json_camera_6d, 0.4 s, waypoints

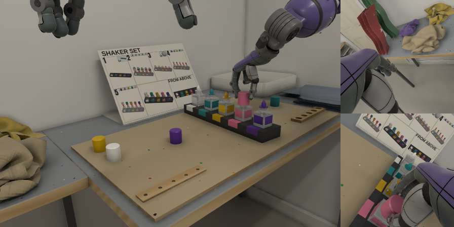R 229 -59 807, 5 96 29, -57 -21 79, 28, tips 14 25 124, 24 68 126, 6 67 126, -10 41 58. L -44 -88 242, 5 95 29, 98 1 -20, 96, tips 15 12 123, 21 -106 124, 4 -106 125, -13 -107 122. Base. Camera 318, -5 -95 -30
{"right": {"position": [0.229, -0.059, 0.807], "rotation": [-0.819, 0.204, -0.536, -0.572, -0.212, 0.793], "gripper": 0.028, "thumb": [0.014, 0.025, 0.124], "index": [0.024, 0.068, 0.126], "middle": [0.006, 0.067, 0.126], "ring": [-0.010, 0.041, 0.058]}, "left": {"position": [-0.044, -0.088, 0.242], "rotation": [0.196, -0.297, 0.934, 0.980, 0.014, -0.201], "gripper": 0.096, "thumb": [0.015, 0.012, 0.123], "index": [0.021, -0.106, 0.124], "middle": [0.004, -0.106, 0.125], "ring": [-0.013, -0.107, 0.122]}, "base": [0.000, 0.000, 0.000]}

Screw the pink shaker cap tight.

{"right": {"position": [0.228, -0.059, 0.807], "rotation": [-0.958, -0.036, 0.284, 0.282, -0.302, 0.911], "gripper": 0.013, "thumb": [0.016, 0.042, 0.120], "index": [0.023, 0.058, 0.123], "middle": [0.006, 0.058, 0.122], "ring": [-0.010, 0.042, 0.056]}, "left": {"position": [-0.044, -0.087, 0.242], "rotation": [0.196, -0.298, 0.934, 0.980, 0.013, -0.201], "gripper": 0.096, "thumb": [0.015, 0.012, 0.123], "index": [0.021, -0.106, 0.124], "middle": [0.004, -0.106, 0.125], "ring": [-0.013, -0.107, 0.122]}, "base": [0.000, 0.000, 0.000]}
